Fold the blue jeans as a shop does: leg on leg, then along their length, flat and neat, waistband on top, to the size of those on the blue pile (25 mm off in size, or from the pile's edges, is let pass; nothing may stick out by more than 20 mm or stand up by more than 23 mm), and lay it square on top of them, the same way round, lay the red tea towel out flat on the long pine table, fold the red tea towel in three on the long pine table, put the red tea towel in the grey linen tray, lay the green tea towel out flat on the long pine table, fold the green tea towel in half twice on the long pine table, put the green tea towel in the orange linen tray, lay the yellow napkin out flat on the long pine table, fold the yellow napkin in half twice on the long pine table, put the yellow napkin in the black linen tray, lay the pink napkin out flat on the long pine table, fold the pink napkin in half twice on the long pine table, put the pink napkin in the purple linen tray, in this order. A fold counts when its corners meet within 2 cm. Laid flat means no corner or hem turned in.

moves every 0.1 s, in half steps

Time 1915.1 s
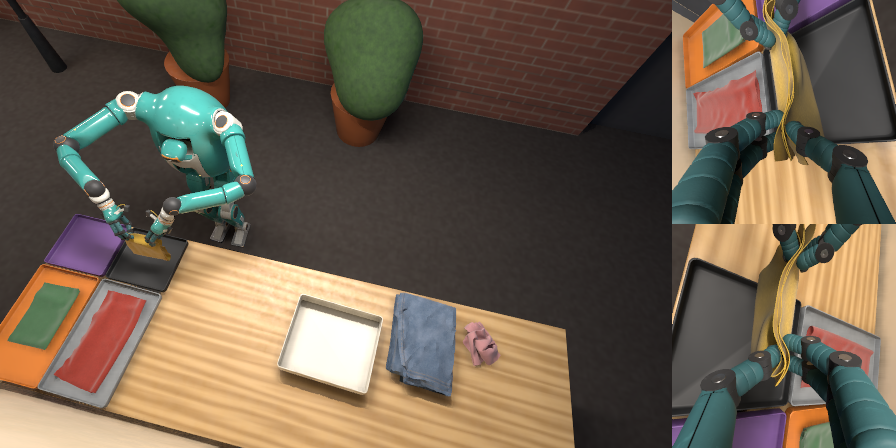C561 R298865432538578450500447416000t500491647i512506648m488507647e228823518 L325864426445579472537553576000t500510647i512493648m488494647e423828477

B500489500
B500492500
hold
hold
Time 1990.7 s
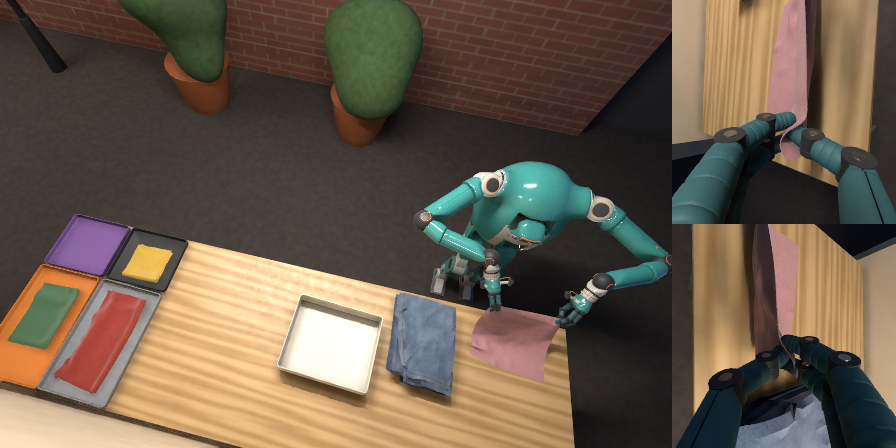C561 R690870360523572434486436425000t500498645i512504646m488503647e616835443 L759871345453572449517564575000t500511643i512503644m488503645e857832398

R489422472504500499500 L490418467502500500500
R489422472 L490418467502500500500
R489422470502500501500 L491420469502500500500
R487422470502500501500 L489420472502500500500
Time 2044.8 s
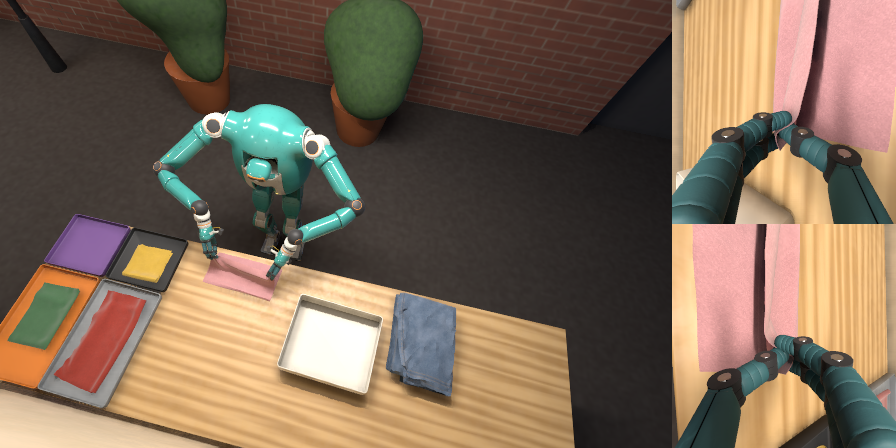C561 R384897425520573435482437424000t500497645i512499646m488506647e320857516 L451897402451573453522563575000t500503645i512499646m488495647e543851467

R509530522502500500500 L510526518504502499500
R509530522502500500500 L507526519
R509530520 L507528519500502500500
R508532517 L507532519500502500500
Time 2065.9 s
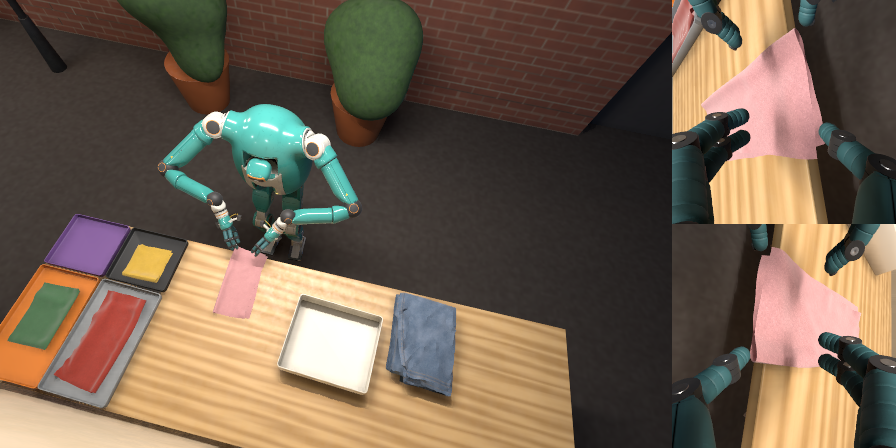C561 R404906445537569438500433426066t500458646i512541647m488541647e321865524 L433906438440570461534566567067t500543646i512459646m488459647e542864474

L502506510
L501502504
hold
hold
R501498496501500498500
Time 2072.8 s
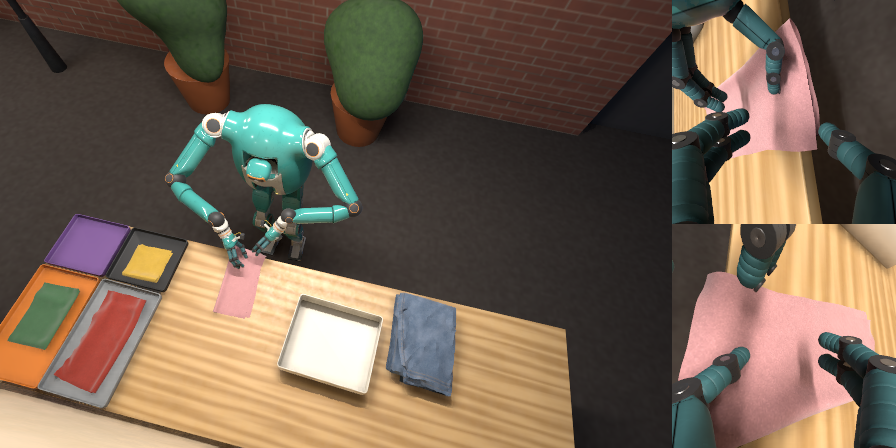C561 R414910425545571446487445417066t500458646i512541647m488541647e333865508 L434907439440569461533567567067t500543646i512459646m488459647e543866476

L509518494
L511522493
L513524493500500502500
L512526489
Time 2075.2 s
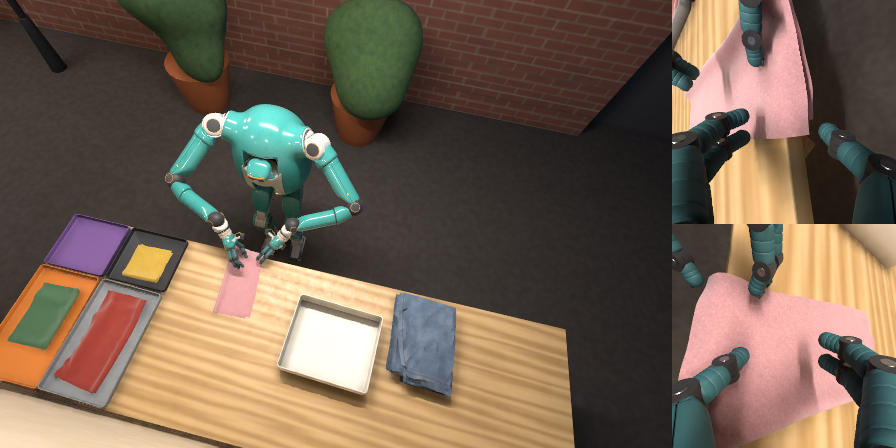C561 R414910425545571446487445417066t500458645i512541647m488541647e333865508 L437918434439569461532567567066t500543646i512459646m488459647e544867478

hold
hold
hold
L497504495
L493508489
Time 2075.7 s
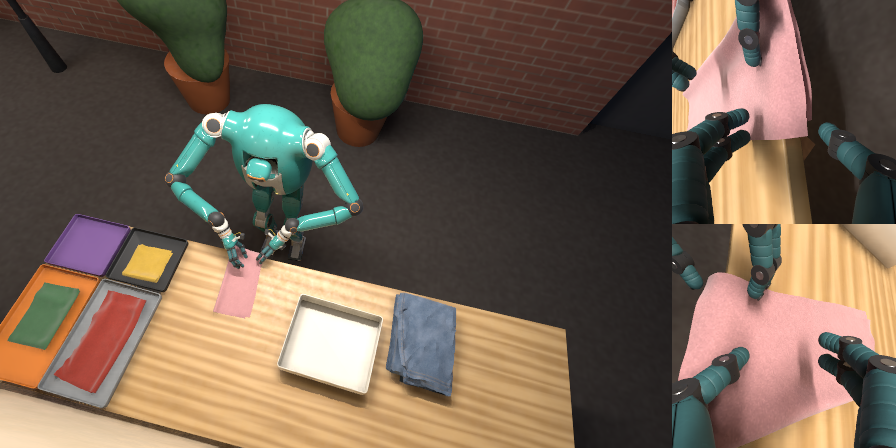C561 R414910425545571446487445417066t500458645i512541647m488541647e333865508 L437919434439569461532567567066t500543646i512459646m488459647e544868478

L490506484
L491502480
Rt500498501 L491502480
L491502481
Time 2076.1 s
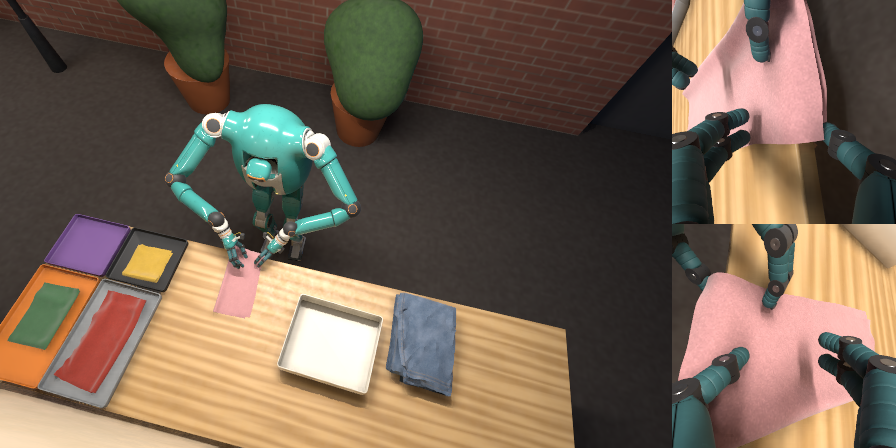C561 R414910425545571446487445417066t500458646i512541647m488541647e333865507 L435920429439569461533567567066t500543646i512459646m488459647e541868476

L493498487
Rt500498500 L497496495
L500490500
L501486504
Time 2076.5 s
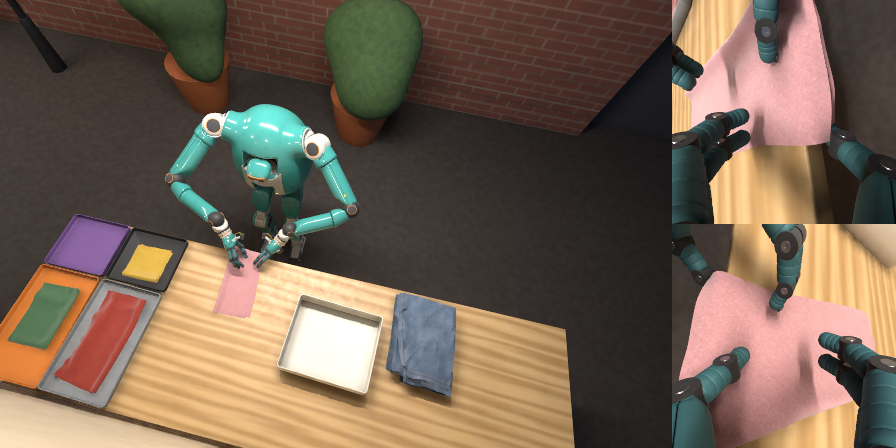C561 R414910425545571446487445417066t500458646i512541647m488541647e333865507 L434918429439569461532567567067t500543646i512459646m488459647e540867475

L502486508t500499499
L504488509
L504490509
L504490507
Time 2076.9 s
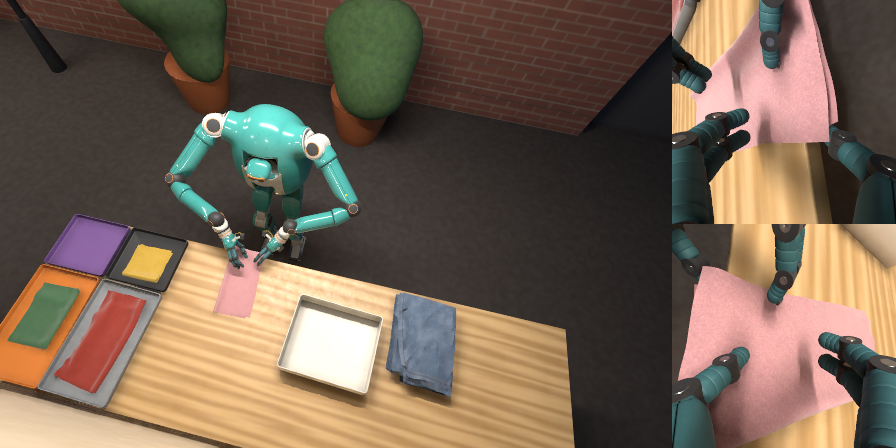C561 R414910425545571446487445417066t500458646i512541647m488541647e333865507 L435916431439569461532567567066t500542645i512459646m488459647e542866475

L502490508
L499488506
L497488503
L496486499
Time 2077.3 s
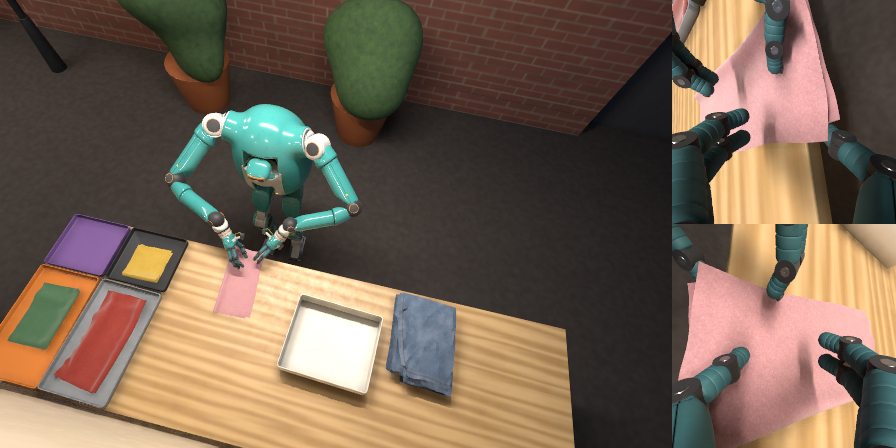C561 R414910425545571446487445417066t500458646i512541647m488541647e333865507 L435913432439569461532567567066t500542645i512459646m488459647e542865475

L495488497
Rt500498500 L495490495
Rt500498499 L495494497
hold
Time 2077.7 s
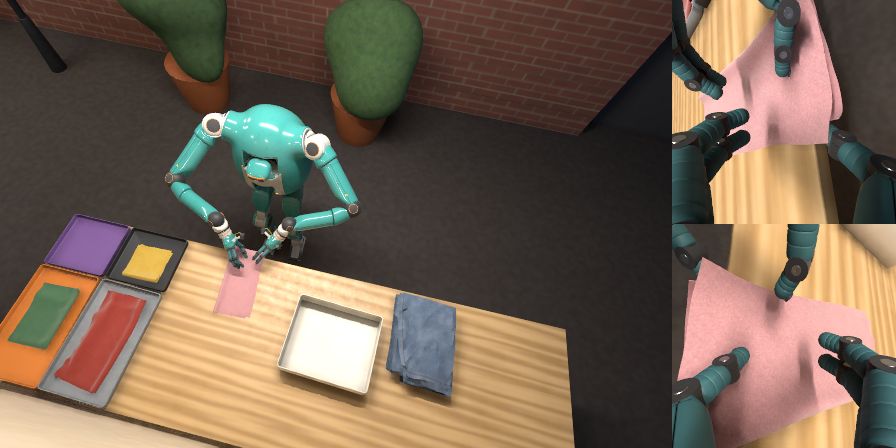C561 R414910425545571446487445417066t500458645i512541647m488541647e333865507 L434911431439569461532567567066t500542645i512459646m488459647e542864474

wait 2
L501498498
L505498495
Rt500498501 L505494495
L503492497
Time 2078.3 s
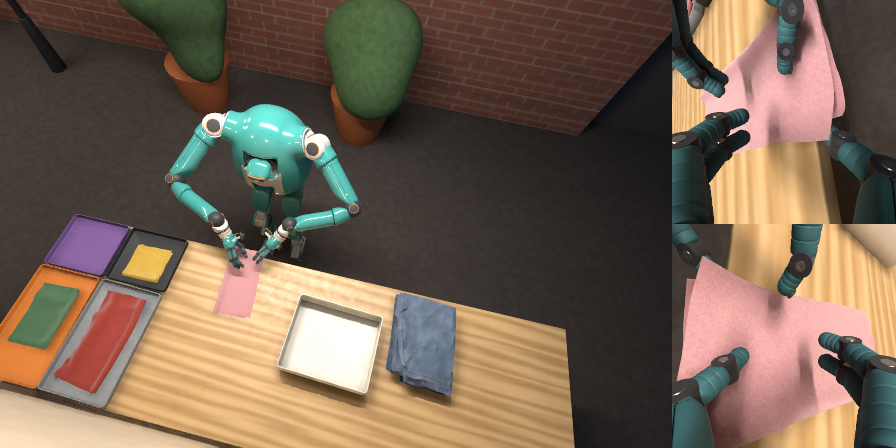C561 R414910425545571446487445417066t500458645i512541647m488541647e333865508 L435911430439569461532567567066t500542645i512459646m488459647e542863474

L499490496
L497492497
L495492497
L495494497
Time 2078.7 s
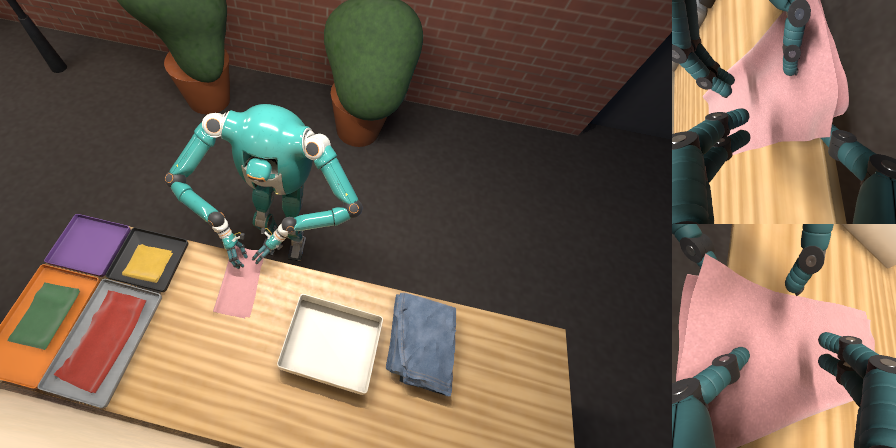C561 R414910425545571446487445417066t500458645i512541647m488541647e333865508 L434909430439569461532567567066t500542645i512459646m488459647e542862473

L495496497
hold
hold
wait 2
L504500501
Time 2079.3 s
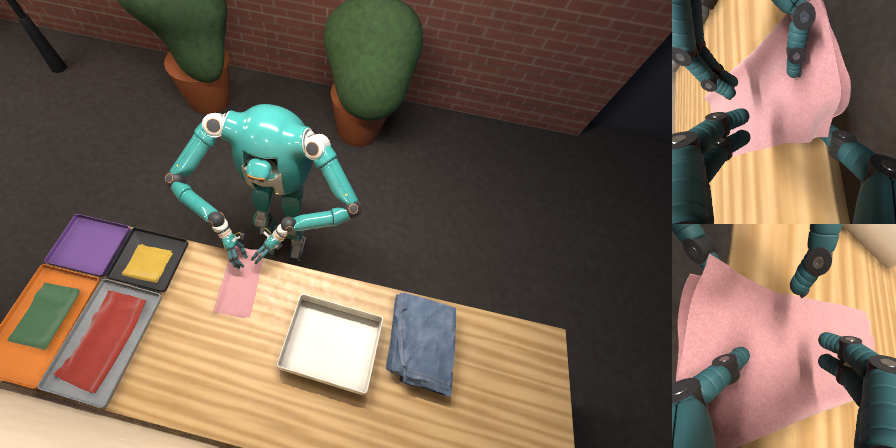C561 R414910425545571446487445417066t500458645i512541647m488541647e333865507 L434908429439569461532567567066t500542645i512459646m488459647e541862472

L506498501
L508498500
L506500501
L506500501
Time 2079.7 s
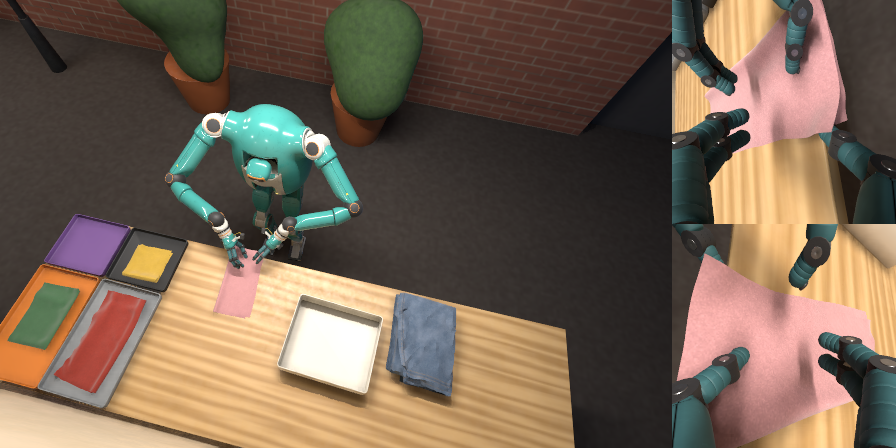C561 R414910425545571446487445417066t500458645i512541647m488541647e333865507 L435908429439569461532567567066t500542645i512459646m488459647e543862473

L506498501
L506498501
L504500501
hold
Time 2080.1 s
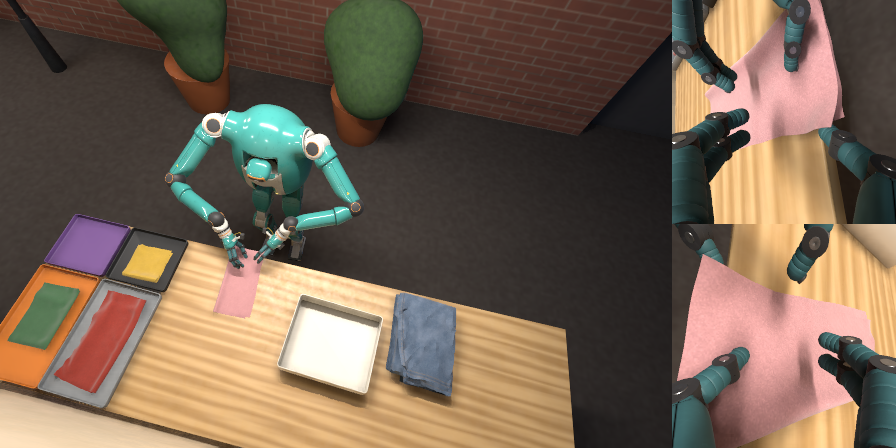C561 R414910425545571446487445417066t500458645i512541647m488541647e333865507 L436908430439569461532567567066t500542645i512459646m488459647e544861473

hold
hold
hold
L498504500
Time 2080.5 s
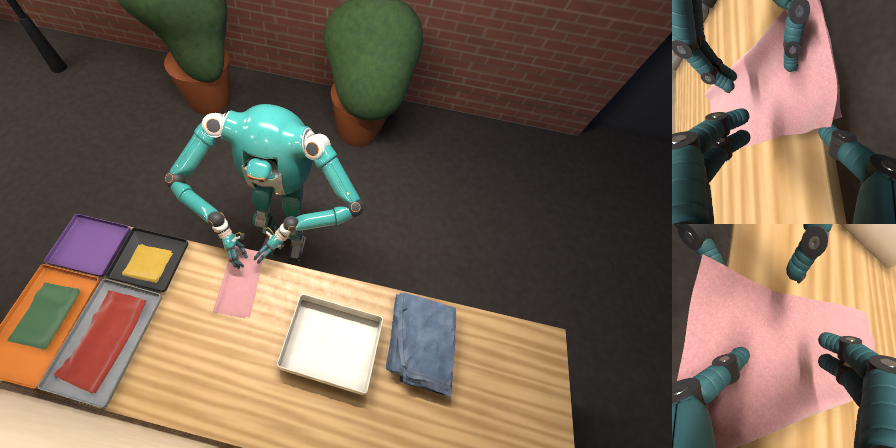C561 R414910425545571446487445417066t500458645i512541647m488541647e333865507 L436908430439569461532567567066t500542645i512459646m488459647e544861473

L494506501
L490508502
L488506503
L486504503
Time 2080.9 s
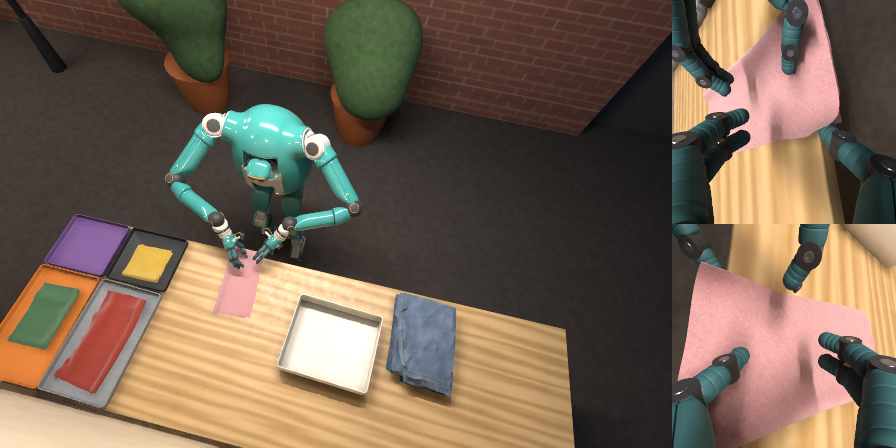C561 R414910425545571446487445417066t500458645i512541647m488541647e333865507 L435909430439569461532567567066t500542645i512459646m488459647e542863473

L486500501
L487500499
L491500498
L493498498
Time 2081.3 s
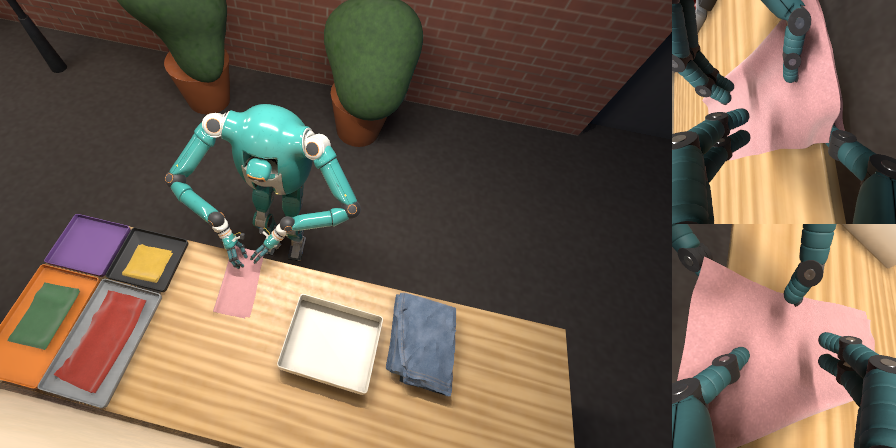C561 R414910425545571446487445417066t500458645i512541647m488541647e333865507 L432909430439569461532567567066t500542645i512459646m488459647e540864472

L495496495
hold
Rt500499500
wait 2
L501504504t500491500i500508500m500508500
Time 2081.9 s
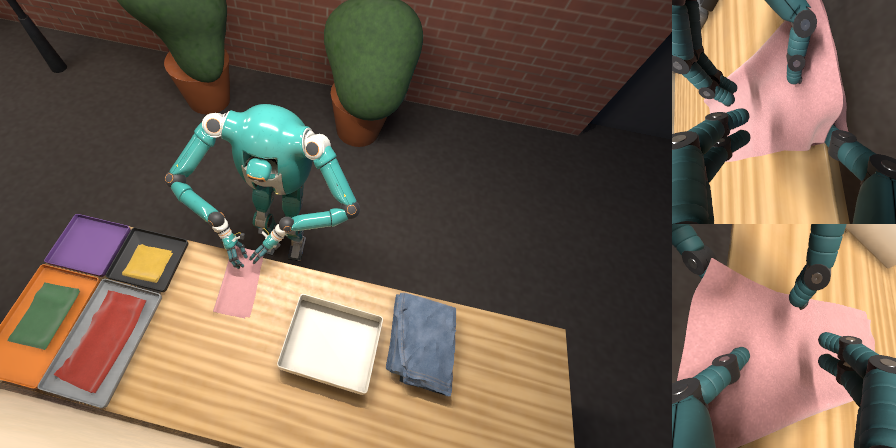C561 R414910425545571446487445417066t500458645i512541647m488541647e333865508 L431909430439569461532567567066t500542645i512459646m488459647e539864472

L504508507t500488500i500512500m500512500
L507510511t500488500i500512500m500512500
L507510511t500489500i500512500m500512500
L507508511t500498500i500502500m500502500
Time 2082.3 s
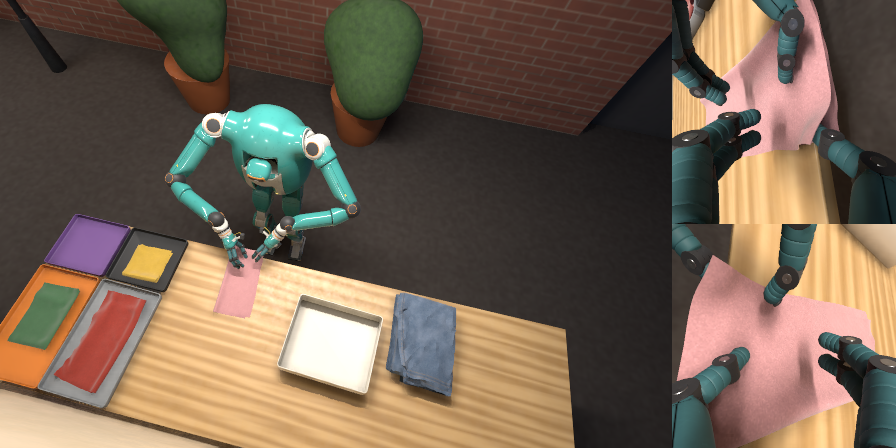C561 R414910425545571446487445417066t500458645i512541647m488541647e333865508 L432911432439569461532567567041t500529645i512472647m488472647e540865473

L504508509t500490498i500508498m500508498
L503506505t500496500i500505500m500505500
Li500504500
L500500500t500498500i500502500m500502500
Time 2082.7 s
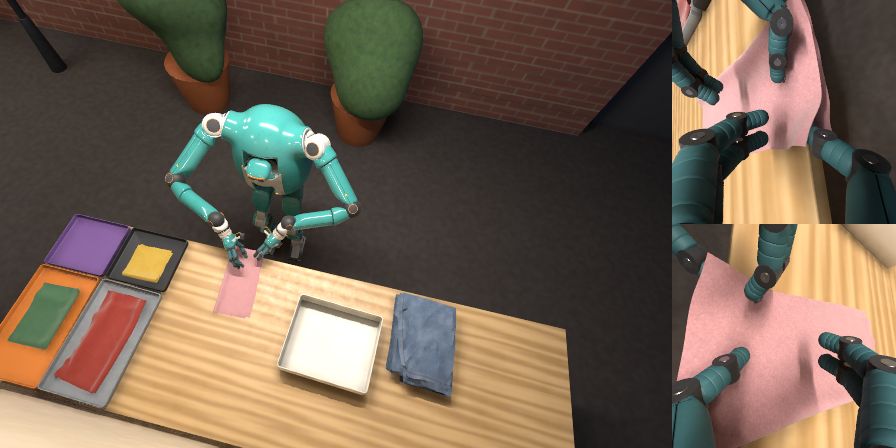C561 R414910425545571446487445417066t500458645i512541647m488541647e333865507 L433912433439569461532567567028t500523645i512478646m488478646e541865474

Lt500487496i500510497m500510497
Lt500498500i500502500m500503500
Lt500493498i500507499m500507499
Lt500506503i500496502m500495502
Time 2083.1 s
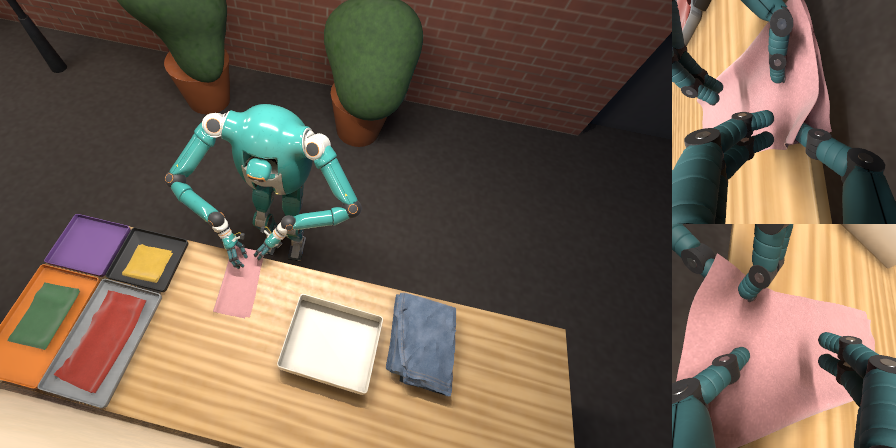C561 R414910425545571446487445417066t500458645i512541647m488541647e333865507 L433912433439569461532567567017t500517643i512483645m488483646e541865474

Lt500505502
Lm500495501
hold
Lt500499500i500502500m500502500
L500500502t500495500i500505500m500505500
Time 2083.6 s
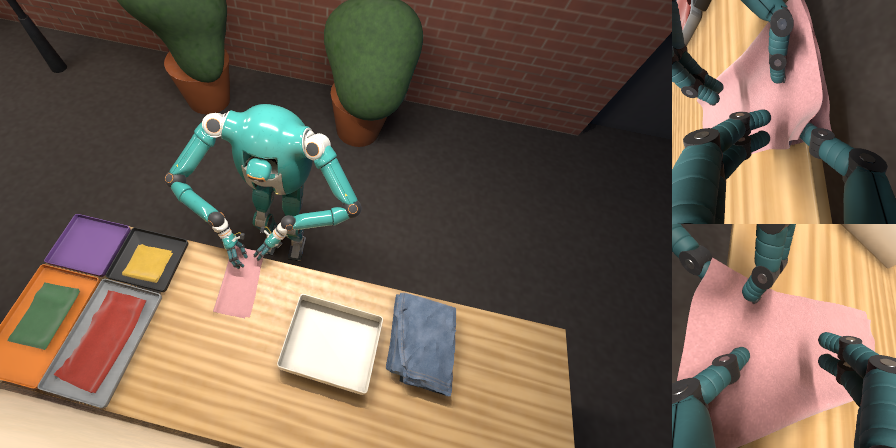C561 R414910425545571446487445417066t500458645i512541647m488541647e333865507 L433912433439569461532567567025t500522645i512480647m488479647e541865474

hold
L502502501t500495500i500505500m500505500
Rt500498501 L502504501t500495500i500505500m500505500
L503504503t500495500i500505500m500505500
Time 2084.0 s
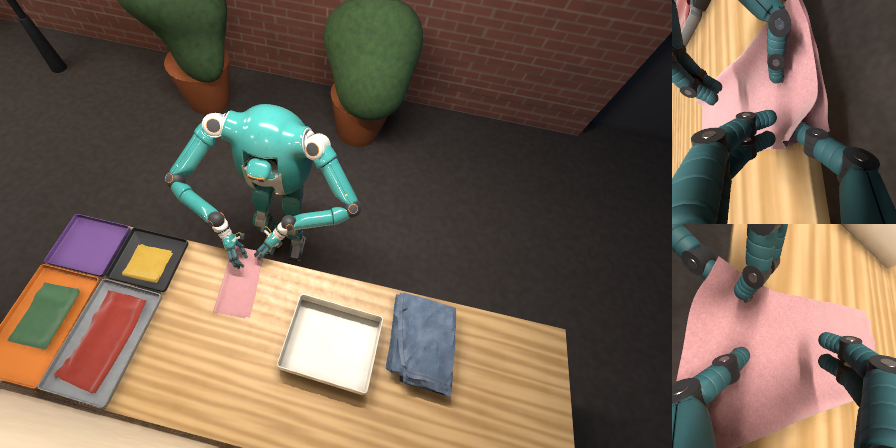C561 R414910425545571446487445417066t500458645i512541647m488541647e333865507 L433912434439569461532567567013t500515645i512486647m488485647e541866475

Lt500495500i500505500m500505500
Rt500498500 L501502504t500495500i500505500m500505500
Lt500495500i500505500m500505500
L500502502t500495500i500505500m500505500
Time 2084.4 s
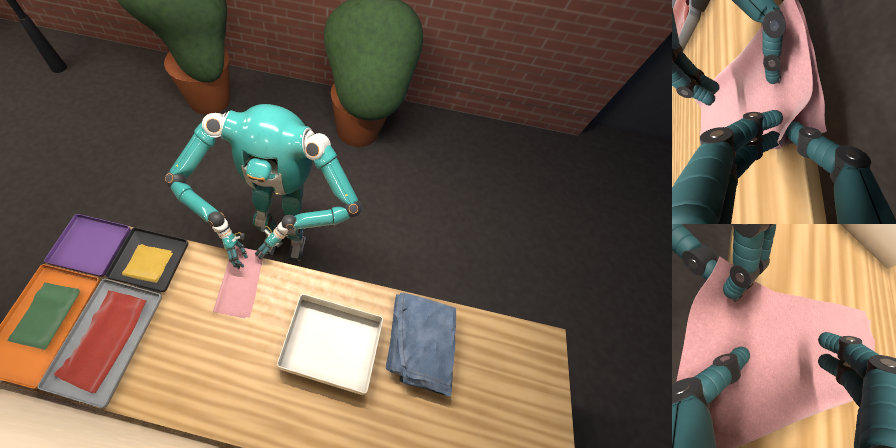C561 R414910425545571446487445417066t500458646i512541647m488541647e333865507 L434912434439569461532567567001t500509645i512491647m488491647e542866475

L500502502t500495500i500505500m500505500
L501504504t500495500i500506500m500505500
L503504503t500495500i500506500m500506500
L502504501t500497499i500503499m500503499
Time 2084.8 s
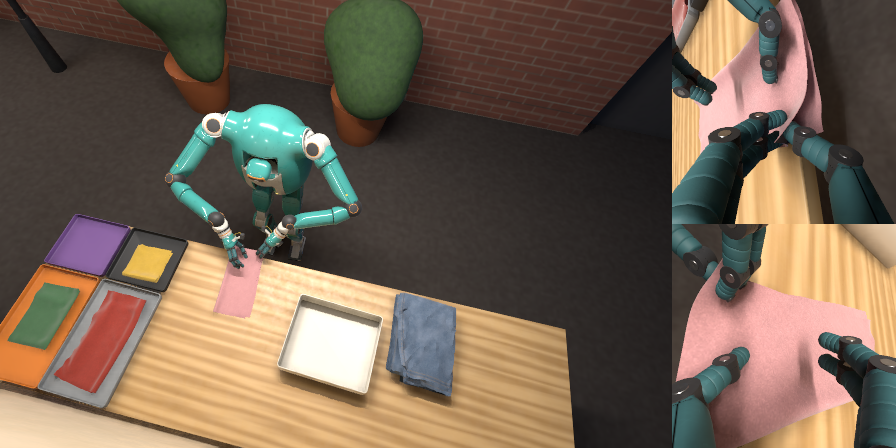C561 R414910425545571446487445417066t500458646i512541647m488541647e333865507 L434913435439569461532567567000t500506647i512495648m488495648e542866476

L500502502t500486493i500512494m500512494
Lt500476486i500520490m500519490
L500500500t500472482i500523487m500523487
Lt500473483
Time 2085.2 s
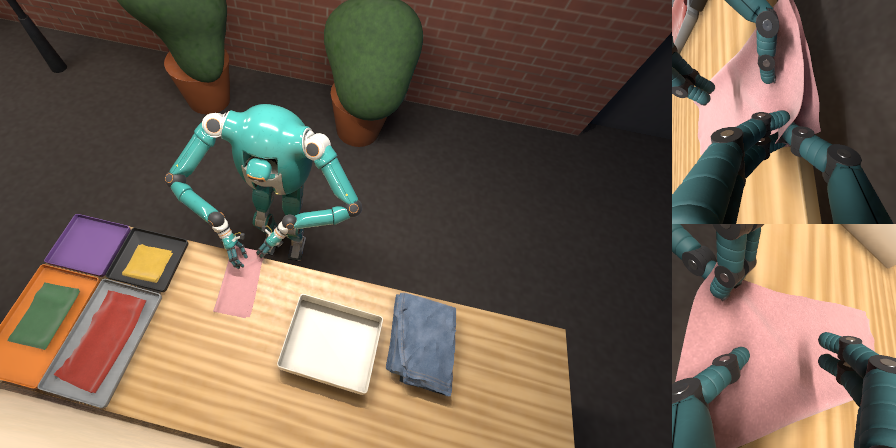C561 R414910425545571446487445417066t500458646i512541647m488541647e333865507 L434913435439569461532567567000t500504646i512498647m488498646e542867476

hold
Lm500520489
Rt500498500
Rt500498499
R500500500500498502500
R501496498
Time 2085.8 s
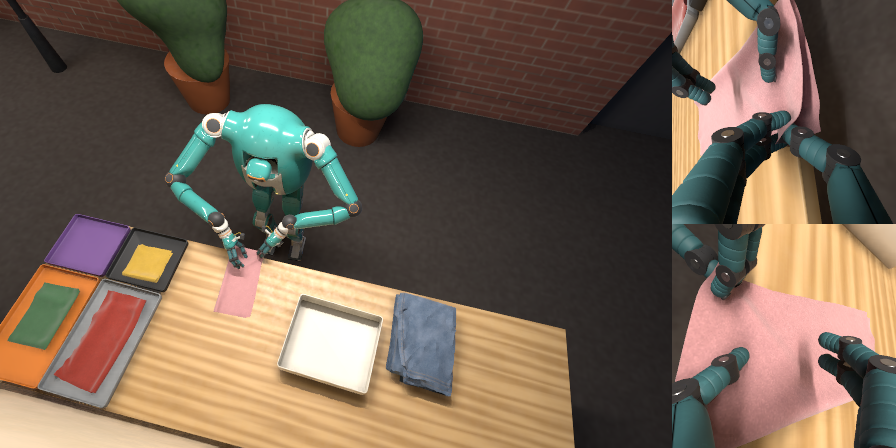C561 R414910425545572447489445417067t500457645i512541647m488541647e333865507 L434913435439569461532567567000t500503645i512498647m488498646e542867476

R501490498
R500486500500500500500t500501501
R496484501 L500500502
R496486501 L499502504
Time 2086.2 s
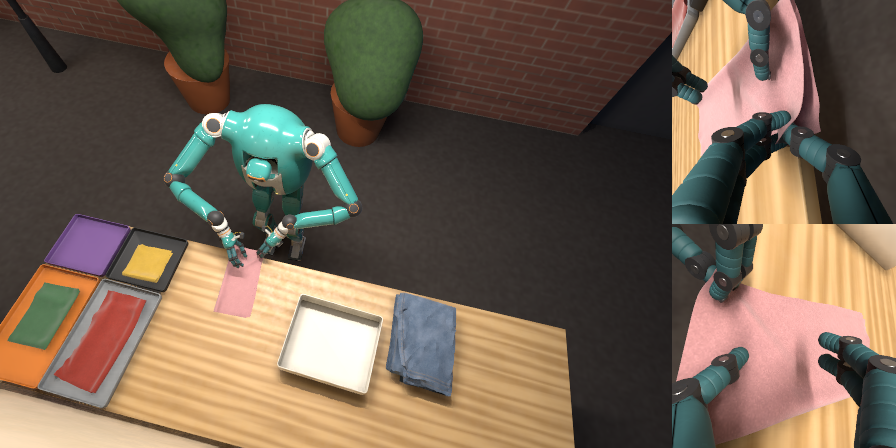C561 R413907425544572447489445417066t500457646i512541647m488541647e332863507 L434913435439569461532567567000t500503645i512498647m488498646e542867476

R494488501t500501500 L499502504
R494488501 L497502505
R494490501 L495502505
R494496501 L496502507
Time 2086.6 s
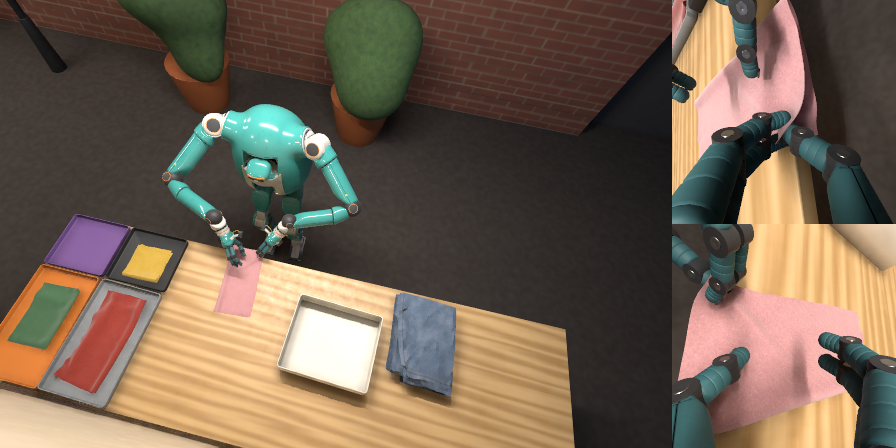C561 R412905425544572447489445417066t500458646i512541647m488541647e331862507 L433914436439569461532567567000t500503645i512498647m488498646e542867476

R494498501 L498500507
R494498501 L496500507
R496498501 L496500507
L495500505
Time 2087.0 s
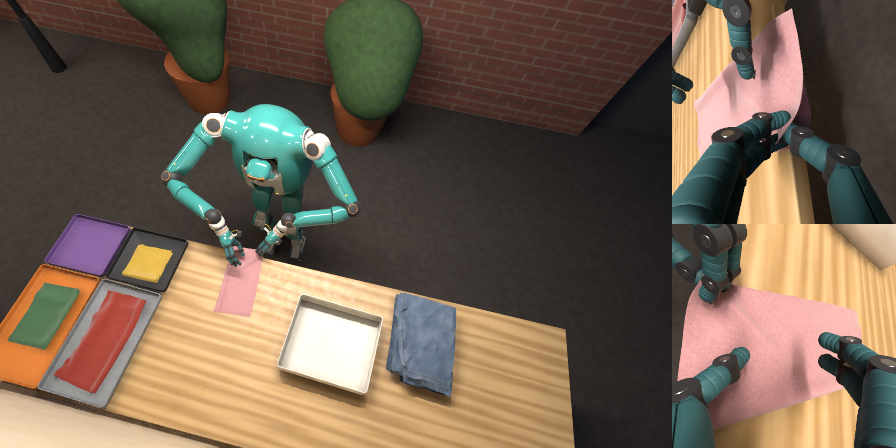C561 R411904426545572447489445417066t500458646i512541647m488541647e330861507 L433914438439569461532567567000t500503645i512498647m488498646e541868477

R498500500 L497500503
hold
hold
hold
R500500500 L496494493
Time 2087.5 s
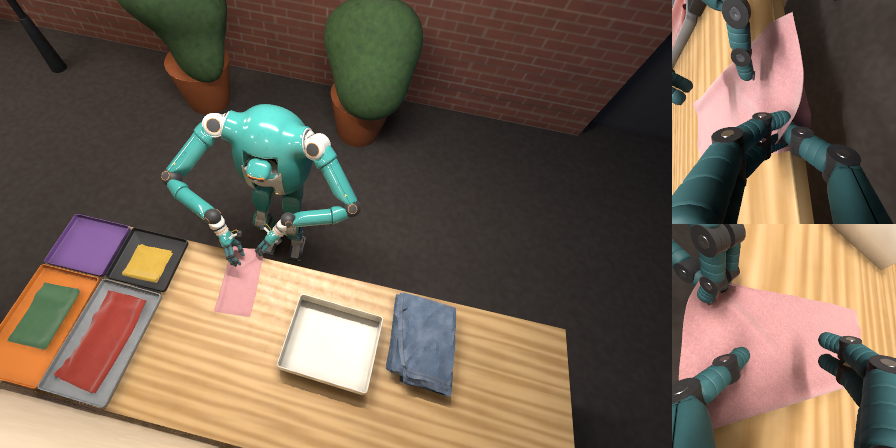C561 R411904426544572447489445417066t500458646i512541647m488541647e330861507 L432913438439569461532567567000t500503645i512498647m488498646e541869477

L492486485t500481488i500514492m500513492
L492486483t500501496i500496498m500495498
L495492489t500520500i500478500m500478500
L499500496t500525501m500476501
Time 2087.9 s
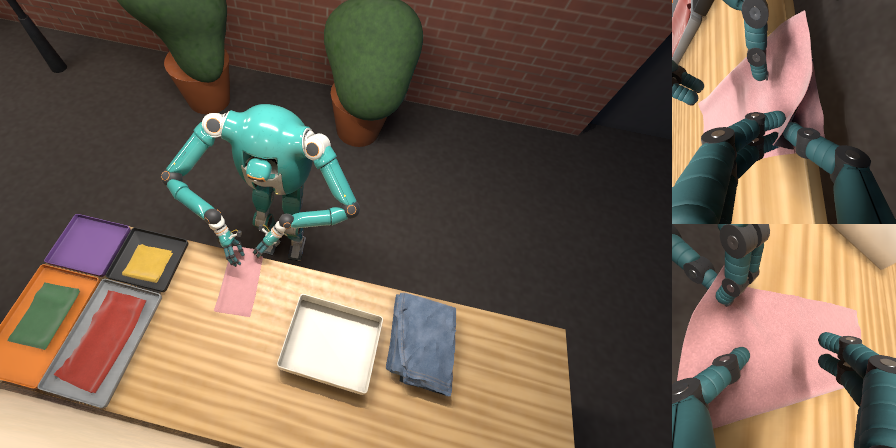C561 R411904426544572447489445417066t500458646i512541647m488541647e330861507 L431911435439569461532567567008t500513644i512488646m488488646e540867474

L505504503t500525501i500475501m500477501
L510504508t500512500i500487500m500489500
L513500509t500503500i500494500m500496500
L515498513
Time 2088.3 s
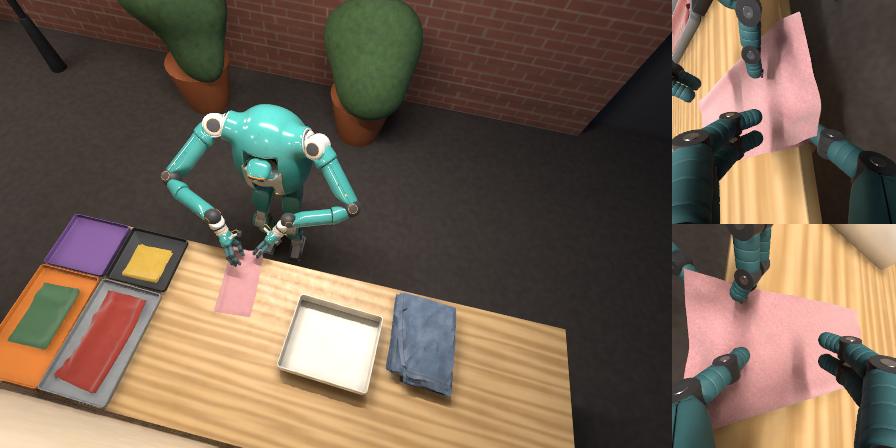C561 R411904426545572447489445417066t500458646i512541647m488541647e330861507 L433911437439569461532567567041t500530645i512471646m488472646e541867476

L518498514i500501500
L520498514
L518496516
L518494516
